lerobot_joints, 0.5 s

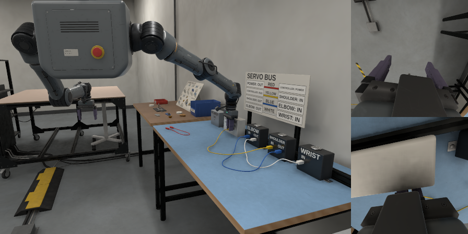R joints 46 47 10 8 -46 -59 73, 436 -705 851, 0 0 -100, -96 -27 0, 15. L joints 33 0 0 64 -2 -97 3, 611 239 902, 0 0 -100, 0 -100 0, 94. Torso joints 524. Base. Camera -978 -295 1263, 97 -4 -23, -5 -100 -1
{"right_j1.pos": 46.0, "right_j2.pos": 46.8, "right_j3.pos": 9.8, "right_j4.pos": 7.9, "right_j5.pos": -46.4, "right_j6.pos": -58.6, "right_j7.pos": 73.1, "right_grip.pos": 16, "left_j1.pos": 32.6, "left_j2.pos": -0.4, "left_j3.pos": -0.1, "left_j4.pos": 64.4, "left_j5.pos": -2.3, "left_j6.pos": -96.9, "left_j7.pos": 2.6, "left_grip.pos": 100, "t1.pos": 523.6, "forward.pos": 0.0, "left.pos": 0.0, "turn_left.pos": 0.0}

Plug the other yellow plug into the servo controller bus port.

{"right_j1.pos": 46.3, "right_j2.pos": 45.1, "right_j3.pos": 20.9, "right_j4.pos": 8.0, "right_j5.pos": -28.0, "right_j6.pos": -65.5, "right_j7.pos": 52.8, "right_grip.pos": 8, "left_j1.pos": 32.7, "left_j2.pos": -0.6, "left_j3.pos": -0.2, "left_j4.pos": 64.3, "left_j5.pos": -2.2, "left_j6.pos": -97.0, "left_j7.pos": 2.7, "left_grip.pos": 100, "t1.pos": 522.1, "forward.pos": 0.0, "left.pos": 0.0, "turn_left.pos": 0.0}
